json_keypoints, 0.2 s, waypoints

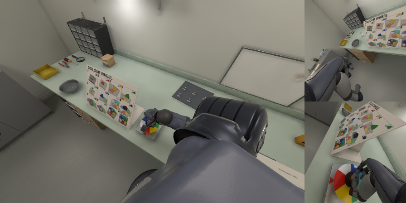R 347 -275 72, 0 1 -100, 98 -19 0, 11, tips 17 28 107, 18 64 108, 7 43 64, -9 41 58, -21 41 53. L 510 220 337, 0 0 -100, -92 39 0, 31, tips 16 -15 107, 16 -79 108, 6 -44 74, -10 -40 66, -21 -39 59. Head -45 52. Camera 103 -53 703, 44 -43 -79, -71 -71 0
{"right": {"points": [346.4, -275.6, 191.5, 331.6, -271.8, 71.5, 361.7, -277.6, 71.5], "thumb": [16.9, 28.1, 106.8], "index": [17.6, 63.9, 107.9], "middle": [6.6, 43.4, 64.3], "ring": [-9.5, 40.7, 57.7], "little": [-21.4, 40.7, 52.6]}, "left": {"points": [510.7, 220.5, 457.1, 486.9, 230.4, 337.2, 533.9, 210.6, 337.0], "thumb": [16.0, -15.2, 107.3], "index": [15.9, -78.5, 107.9], "middle": [6.0, -43.7, 74.3], "ring": [-9.9, -40.4, 65.9], "little": [-21.2, -39.4, 59.3]}, "head": [-0.785, 0.908]}

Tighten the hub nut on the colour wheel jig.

{"right": {"points": [346.4, -274.8, 190.5, 339.1, -268.0, 70.5, 354.1, -281.2, 70.5], "thumb": [17.9, 38.1, 101.8], "index": [19.6, 52.3, 102.3], "middle": [6.5, 43.9, 63.3], "ring": [-10.5, 41.7, 56.9], "little": [-21.4, 41.7, 50.7]}, "left": {"points": [511.2, 220.5, 456.9, 487.1, 230.5, 336.9, 534.6, 210.5, 336.8], "thumb": [15.9, -15.1, 107.2], "index": [15.3, -79.0, 107.6], "middle": [6.1, -43.7, 73.7], "ring": [-10.0, -40.6, 65.9], "little": [-20.9, -39.4, 59.3]}}
